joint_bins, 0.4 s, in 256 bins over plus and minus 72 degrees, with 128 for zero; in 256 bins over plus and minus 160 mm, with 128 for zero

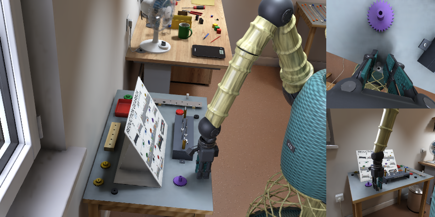R joints 150 -13 16 128 8 -20 21, 544 -42 28, 0 0 -100, -13 -99 0, 26. Torso joints 453. Camera 1021 1069 1123, -21 -81 -55, -98 21 7

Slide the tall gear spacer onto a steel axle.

128 128 128 128 128 128 128 20 128
